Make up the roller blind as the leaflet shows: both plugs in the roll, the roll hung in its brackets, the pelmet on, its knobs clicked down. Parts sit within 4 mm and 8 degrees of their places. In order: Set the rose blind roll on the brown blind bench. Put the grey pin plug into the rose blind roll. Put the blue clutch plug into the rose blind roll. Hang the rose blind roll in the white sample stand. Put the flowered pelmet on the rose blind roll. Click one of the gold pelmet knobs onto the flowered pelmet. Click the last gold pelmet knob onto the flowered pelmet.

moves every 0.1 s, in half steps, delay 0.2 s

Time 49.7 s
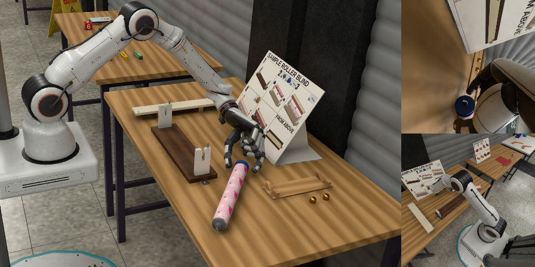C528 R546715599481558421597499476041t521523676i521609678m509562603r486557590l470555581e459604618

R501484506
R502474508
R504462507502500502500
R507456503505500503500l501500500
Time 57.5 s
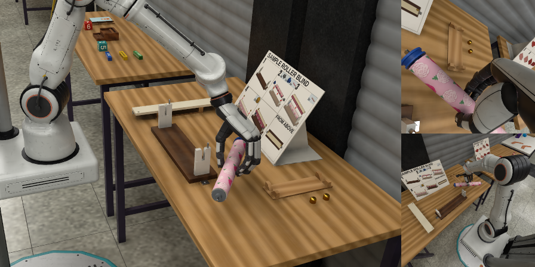C528 R534693568480596481597517481037t523536677i530595678m506595678r482592672l461593655e425571582

R449440573503480505500
R444460577504478507500
R436480578502478510500
R433494583502476508500
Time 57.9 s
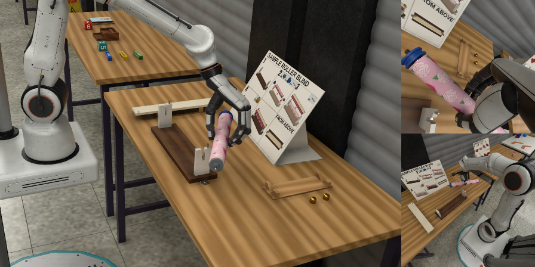C528 R525677583481596479598518495037t523537676i530595678m506595678r482592672l461593655e411567583

R436500586504476507500
R438500590503476505500
R441498591505474503500
R444494595506472501500
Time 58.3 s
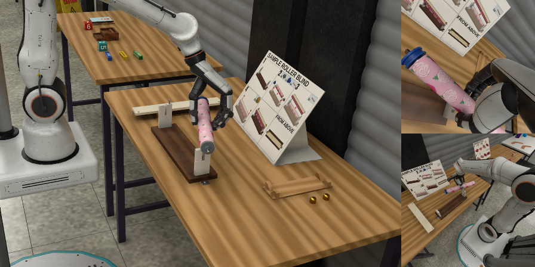C528 R512675600481595475597522512037t523537676i530595678m506595678r482592672l461593655e400565583

R446492597506474501500
R454502585506476501500
R465518568506480499500t498526493m500492497
R481530538
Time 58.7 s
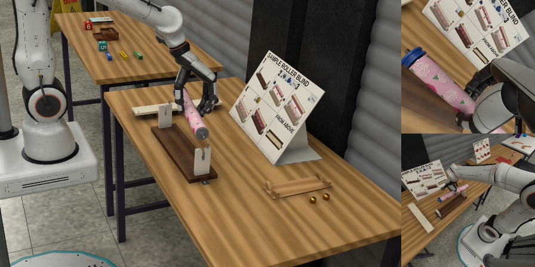C528 R500674620487596474592522532037t523537676i530595678m506595678r482592672l461593655e394565581

R495534513504496501500
R500524502
hold
hold
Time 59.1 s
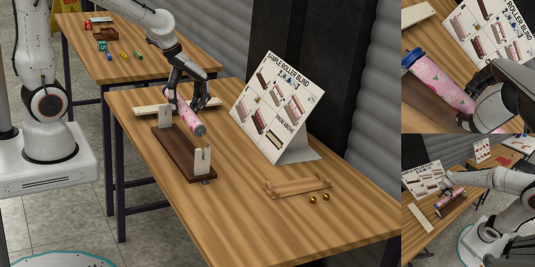C528 R496680630490596474589520541037t522537676i530595678m506595678r482593672l461593655e395565581

hold
R497502495500498498500
R494508489499496494500
R494516489499496494500
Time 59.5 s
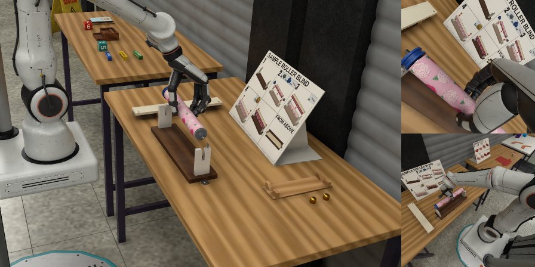C528 R496681630490596475589520541037t522537676i530595678m506595678r482593672l461593655e395565582

R494522491497498496500
R497526496
R498526500500500498500
R498516500
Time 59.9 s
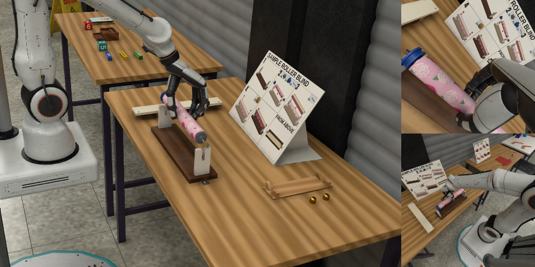C528 R495685628493596474588518543037t522537676i530595678m506595678r482593672l461593655e395565581

hold
hold
hold
R499496504
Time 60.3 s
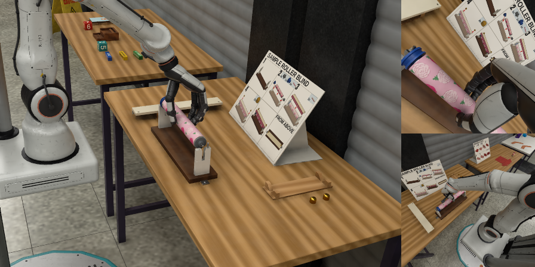C528 R495689628494596473589517543037t522537676i530595678m506595678r482593672l461593655e396565582

R497496507500498500500
hold
R500496498
R501496496
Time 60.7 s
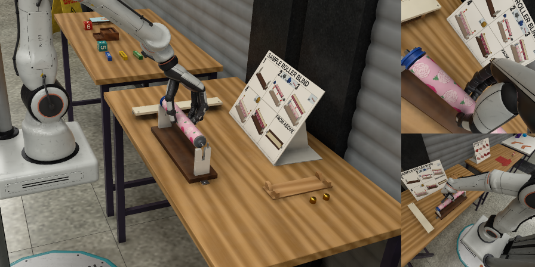C528 R495689629494596473588517543037t522537676i530595678m506595678r482593672l461593655e396565582

hold
hold
hold
R500498500498500500500
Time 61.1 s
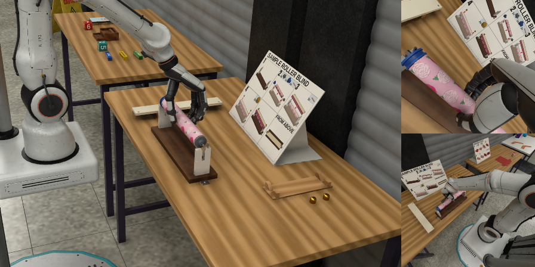C528 R495689629495596473588517544037t522537676i530595678m506595678r482593672l461593655e396565582

R500500502
R502504502
R502506500
R500510498
R498514498
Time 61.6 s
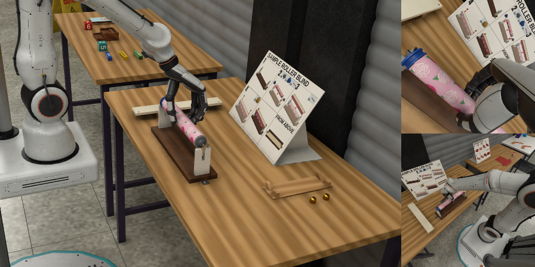C528 R495689629494596472588518544037t522537676i530595678m506595678r482593672l461593655e397565583

R498518498
R498524498
R500526498
R500526498
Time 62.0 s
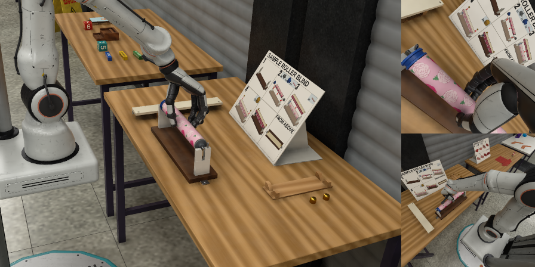C528 R495693629494596472588518544037t522537676i530595678m506595678r482593672l461593655e399565584

R500522500
R500520500
R500518500
R502512498
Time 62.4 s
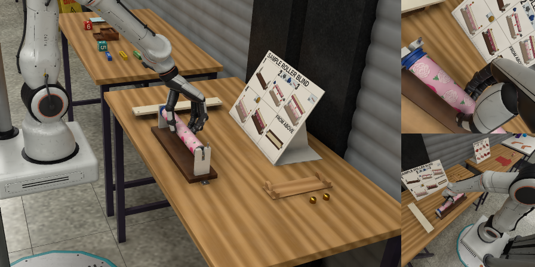C528 R495699629494596472588518544037t522537676i530595678m506595678r482593672l461593655e403566586

R500504498
hold
hold
hold
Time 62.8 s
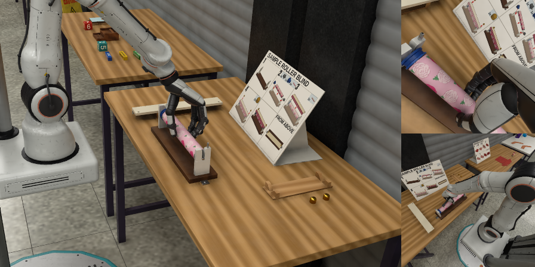C528 R495702629494596472588518544037t522536676i530595678m506595678r482593672l461593655e405566587

hold
R500500498t499513497i500492498m500496499r501498500
Rt500499500i500499500m500499500r500499500
Ri500501500m500501500r500501500l500501500
Rt500499500i500502500m500502500r500502500l500502500
Rt500499500i500502500m500503500r500503500l500503500
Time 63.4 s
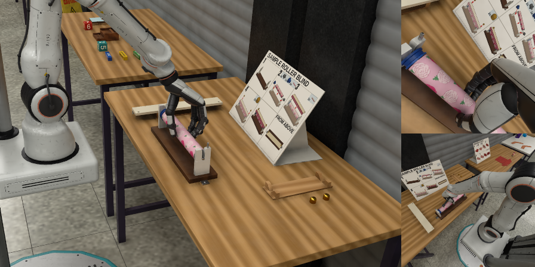C528 R495702629494596472588518544039t522535677i530595678m506595678r482593673l461593655e405566587

Rt500498500i500503500m500503500r500503500l500504500
R500498500t499492500i500508500m500508500r500511500l500512500
Rt499488500i500513500m500513500r500513500l501517500
Rt499486500i500515500m500515500r500514500l501516499
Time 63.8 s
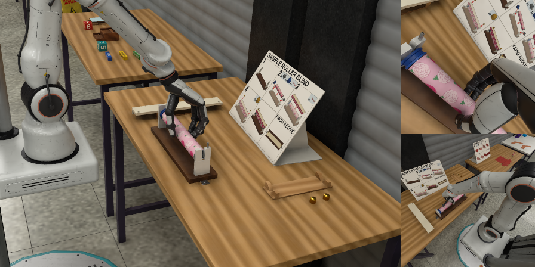C528 R495702629494596472588518544045t522532677i530599679m506599678r482596673l460597655e405566587

Rt500491500r500512500l501511499
Rl500507500
hold
hold
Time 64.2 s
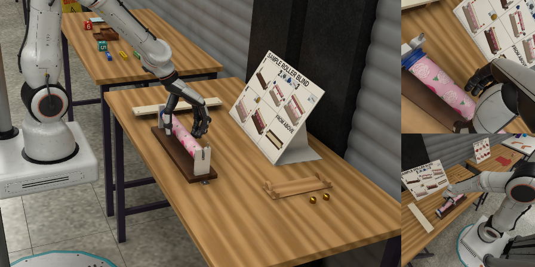C528 R495702629494596472588518544074t521519677i530614679m505614678r482612673l461615655e405566588

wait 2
R498498498
R500486502
R504470507500502500500
R509454525500508502500
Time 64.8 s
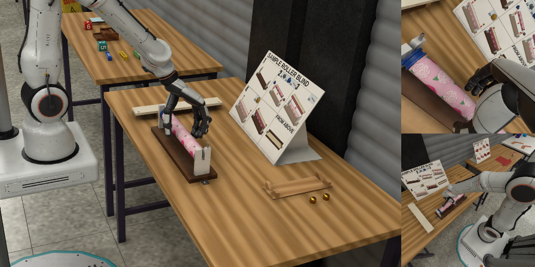C528 R495702629494596472588518544076t521517677i530615679m505615678r482616673l461619655e405566587

R512444549501520504500
R515446564499528506500
R516456568499534506500
R513466567501538504500
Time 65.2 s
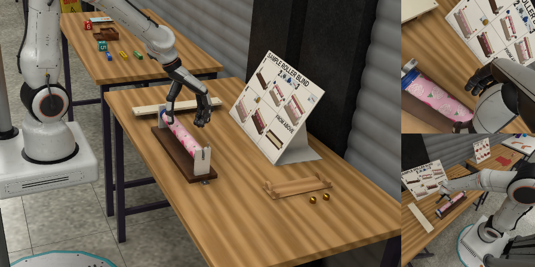C528 R497692637490596474592519534077t521517677i530615679m506615678r482616673l461619655e404566587

R508472568500538500500
R502474571502538498500
R498476570501536496500
R495476568501536494500
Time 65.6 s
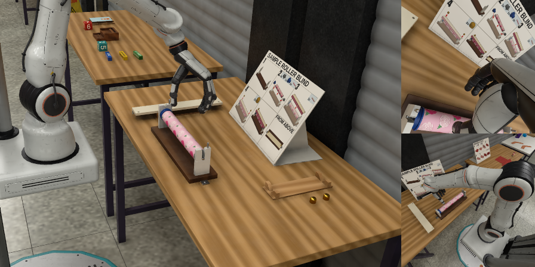C528 R499684652481596478598521507077t521517677i530615679m506615678r482616673l461619655e411568595

R495480566500536492500
R493488565502536491500
R491496565502536491500
R488504562502536491500
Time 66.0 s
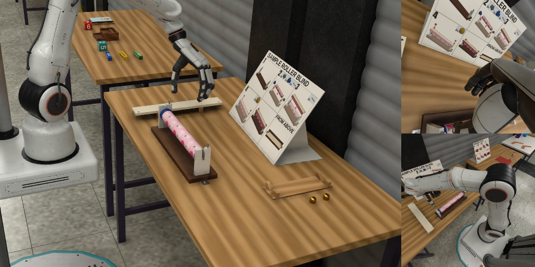C528 R498680667481597484597515479077t521517677i530615679m506615678r482616673l461619655e415571605

R487510556502536491500
R488514551504536491500
R487518549504534491500
R485522548504534489500
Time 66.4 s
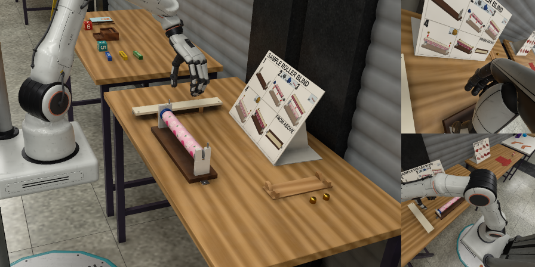C528 R496681681485598491588509453077t521517677i530615679m506615678r482616673l461619655e419576616

R484522544506534489500
R484522540506534489500
R483522538505534487500
R481524538505534487500
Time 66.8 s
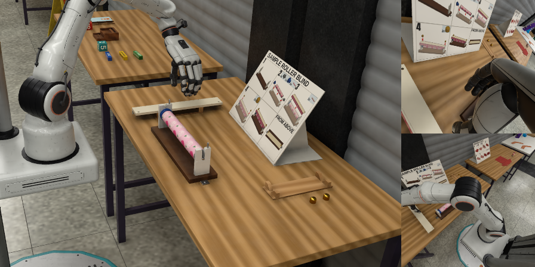C528 R493686692492600498573504431077t521517677i530615679m506615678r482616673l461619655e422583627

R479528537507534486500
R481534536507532486500
R482540534505530487500
R485542527506522489500
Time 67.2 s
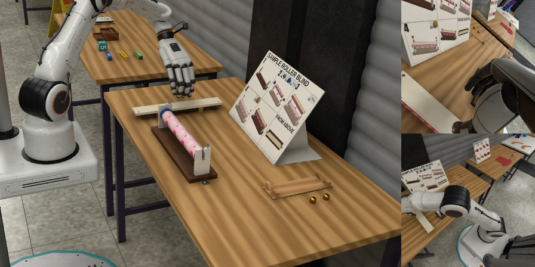C528 R490692701503600502552500415077t521517677i530615679m506615678r482616673l461619655e423590637

R491540514505514493500
R496526503
R498512498
hold
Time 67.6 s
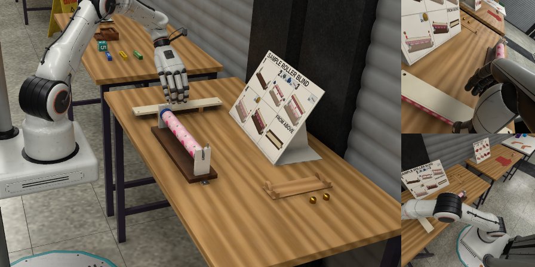C528 R488701706511599504539499408077t521517677i530615679m506615678r482616673l461619655e424598645

R498496498500500500500
hold
hold
R504512497502500500500
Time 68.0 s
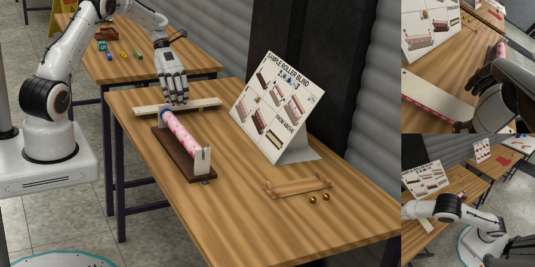C528 R488702707511599504539499408077t521517677i530615679m506615678r482616673l461619655e424599645

R506528499
R506534499
R506532499
R504528499502500500500
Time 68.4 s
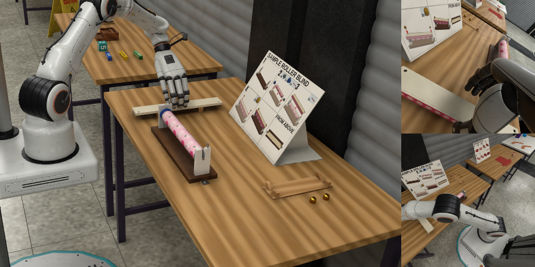C528 R489706707511599504539500408077t521517677i530615679m506615678r482616673l461619655e425600646

R502526500
R502514498
hold
hold
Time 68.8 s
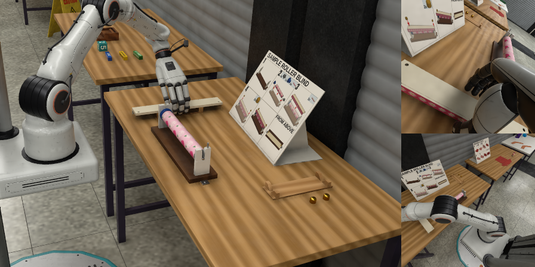C528 R490712707511599505539500408077t521517677i530615679m506615678r482616673l461619655e426603648

hold
Rt500505500i500497500m500497500r500497500l500498500
Rt500507500i500495500m500495500r500495500l500496500
Ri500495500m500495500r500495500l500496500
Rt500504500i500494500m500495500r500495500l500496500
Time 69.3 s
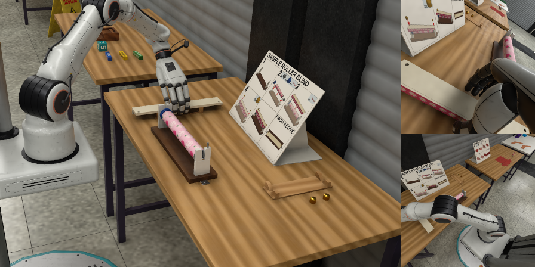C528 R490712707511599505539500408072t521520677i530614679m506614678r482615673l461617655e426604648

Rt500504500i500494500m500495500r500495500l500496500
Ri500494500m500495500r500495500l500496500
Rt500504500i500493500m500495500r500495500l500496500
Rt500499500i500493500m500495500r500495500l500496500
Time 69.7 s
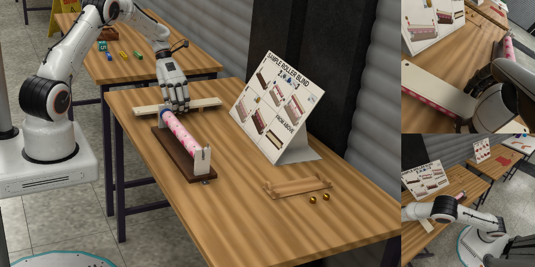C528 R490712707511599505539500408061t522525677i530607679m506608678r482609673l461613655e426604648

Ri500493500m500495500r500495500l500496500
Ri500498499m500495500r500495500l500496500
Ri500500499m500495500r500495500l500496500
R498498498t500502500i500497500m500500499r500494500l500495500
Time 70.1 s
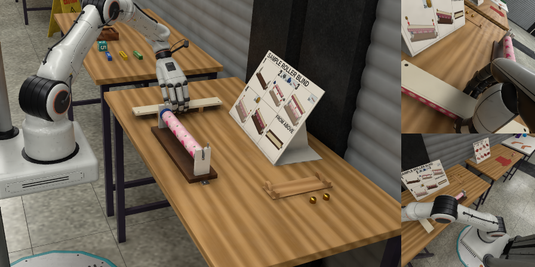C528 R490712707511599505539500408055t521524677i530599679m506601678r482601673l461607655e426604648

Rt500510499i500493499m500499499r500494500l500491500
Rt501518497i500490498m500498499r500498499
Rt501523496i500489497m500496499r500497499
R500494498
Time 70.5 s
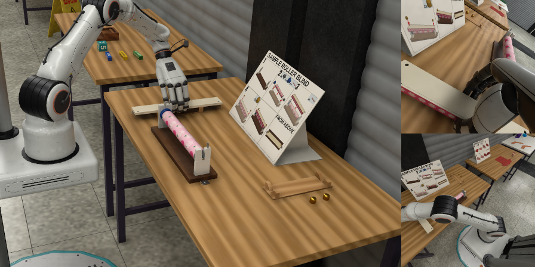C528 R490712707511599505539500408053t522524677i530598678m506599677r482597673l461601655e426603648

R499474496i499487497m500495499r501497499l500499500
R501450496500498502500
R514422489504488507500
R527410480505480513500
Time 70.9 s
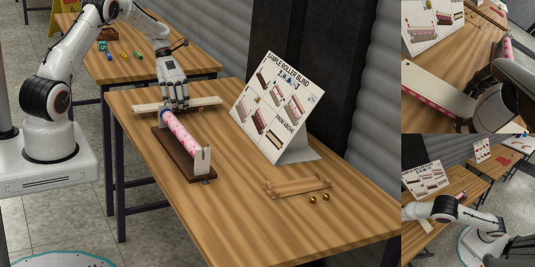C528 R490709707511599505539500408051t522526677i530598678m505598677r482598673l461596655e426603648

R536408474506472517500
R533424471506468517500
R534434469505468515500
R535440462505468515500
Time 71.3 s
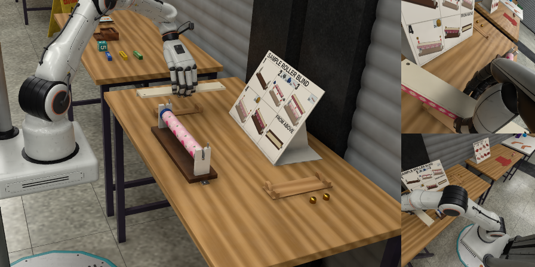C528 R495691704499600509554508416051t522526677i529598678m505598678r483598673l461595655e426593638

R533446459507466513500
R532450455506466511500
R529454449506464509500
R525462444508464509500
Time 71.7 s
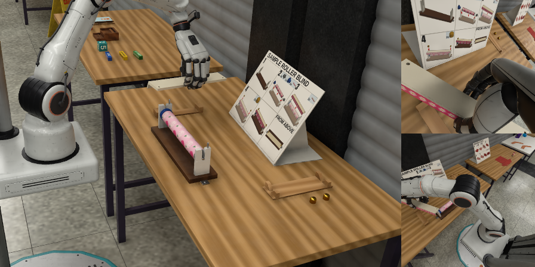C528 R502679696485598512572519433051t522526677i529598678m505598678r483598673l461595655e426584627

R520468437508464509500t499521497
R515474434507466507500
R512482430509466504500
R507488423511464504500
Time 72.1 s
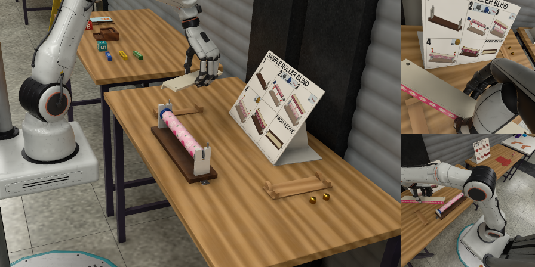C528 R506673686476596511584527454051t522526677i529598678m505598678r483598673l461595655e424577614

R500494420511466502500
R496498419512466500500
R490504418511466496500
R484506420513466493500
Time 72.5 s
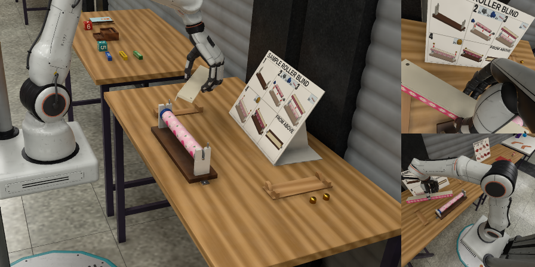C528 R507671668469594511593533484051t521526677i529598678m505598678r483598673l461595655e419571601

R478508421513466491500
R476510423512468487500
R473508426511470482500
R469504427508472478500
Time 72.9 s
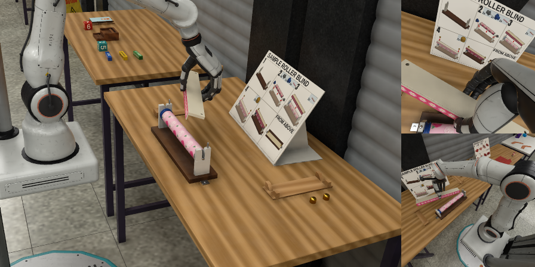C528 R504673651471595512595528512051t521526677i529598678m505598678r483598673l461595655e408567589

R468502431505476476500
R469508437504478477500
R473518448500484480500
R479530455498488482500
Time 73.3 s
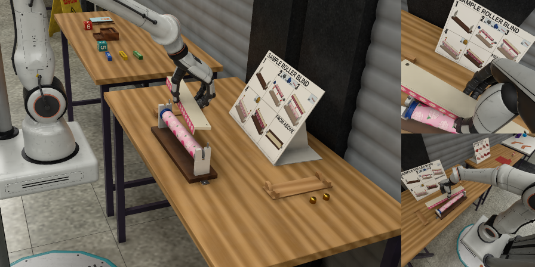C528 R498674636485598513594510533051t521526677i529598678m505598678r483598673l461595655e393565581

R488536472498494490500
R495536485497498496500
R499524496
hold
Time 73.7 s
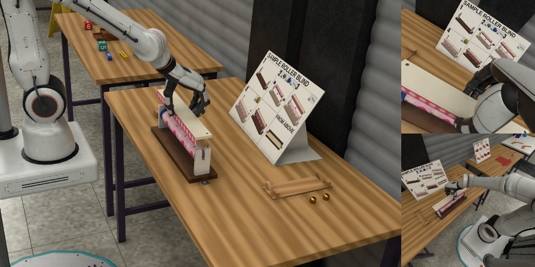C528 R495681628495599512592499540051t521526677i529598678m505598678r483598673l461595655e384566579

hold
hold
R500504500500498500500
R500508502500494500500
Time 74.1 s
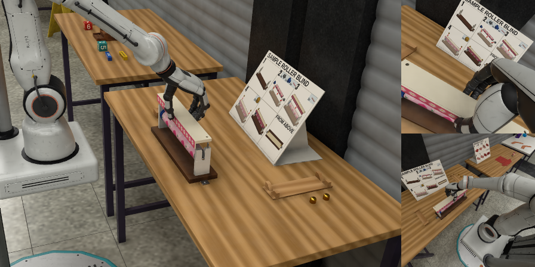C528 R495683628495599511592500540051t521526677i529598678m505598678r483598673l461595655e386566579

R502506500
Rt500521496r500498500
hold
hold
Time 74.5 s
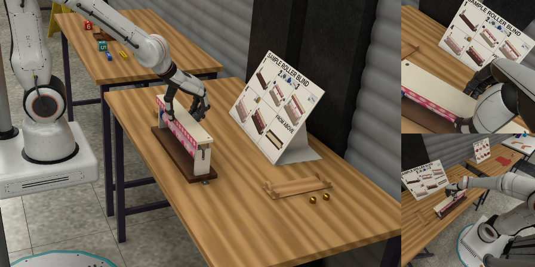C528 R496685628495599511591500542051t521526677i529598678m505598678r483598673l461595655e387566580

R498500500
hold
R500502500
R502506500
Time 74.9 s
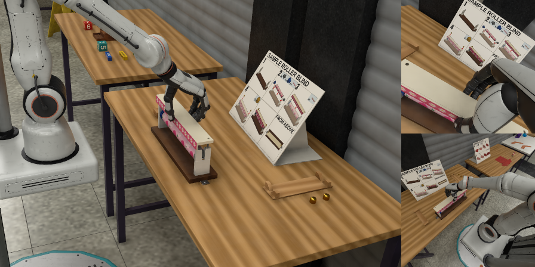C528 R495685628495599511591500542051t521526677i529598678m505599678r482598673l461595655e387566580

R500508498
R499506496
R499506496
R500510498
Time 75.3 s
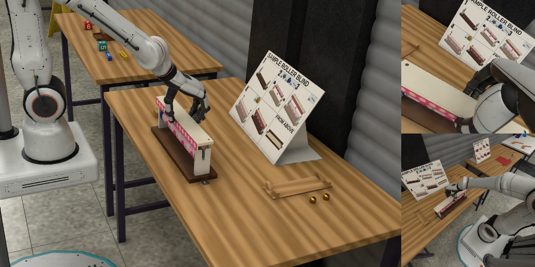C528 R496686628495599511591500542051t521526677i529598678m505599678r482598673l461595655e388566580

R498514498
R498520498
R500514500
R500510500
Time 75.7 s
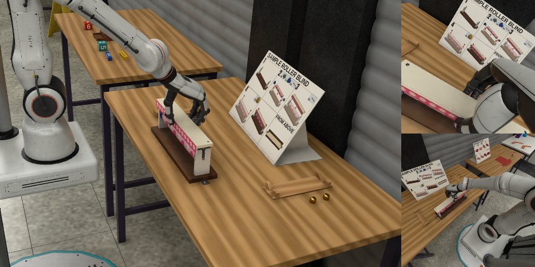C528 R495689628495599511591500542051t521526677i529598678m505598678r482598673l461595655e390565580

R500504498500500500500m501495498r500496499
R500500498
hold
hold
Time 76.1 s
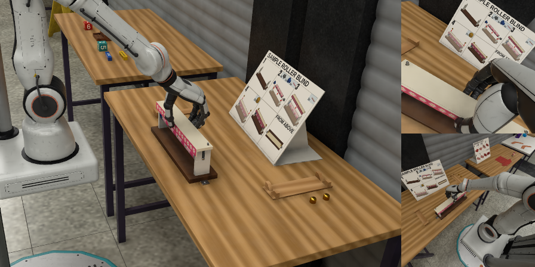C528 R496691628495599511591500542051t521526677i529598678m506598677r482598673l461595655e392565581

Rt500510499i500494499m500497500r500498500
Rt501500500i500499500m499500500r501500500
Rt500499500i500501500m500501500r500501500l500501500
Rt500499500i500502500m500502500r500502500l500502500
Rt500499500i500502500m500503500r500503500l500503500
R500500500t500498500i500503500m500503500r500503500l500504500
Rt500493500i500511500m500510500r500512500l500513500
Rt500491500i500514500m500513500r500514500l500519500
Rt500495500r500512499l500516500
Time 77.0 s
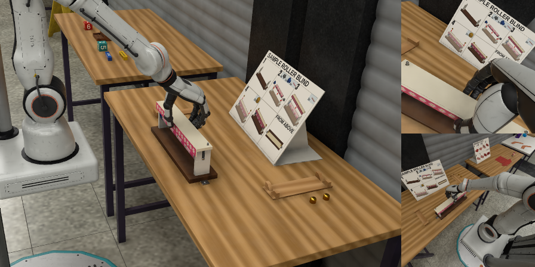C528 R496691628495599511591500542058t521523677i530601678m506602678r483601673l461598655e392565581

Rt500500499
hold
Rt500502500l500501500
hold
